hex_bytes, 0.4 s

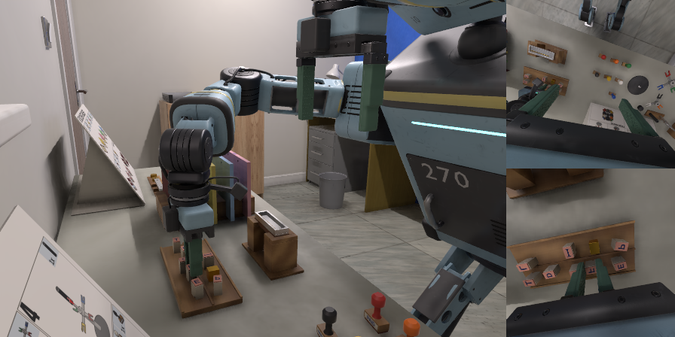R -107 327 558, 0 100 0, 41 0 -91, 19. L 103 52 456, 0 100 0, 46 0 -89, 110. Base. Camera 365, 0 26 97, 100 1 0

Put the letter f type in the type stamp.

7FB80B758800800800FFC800800800800800800000800800800
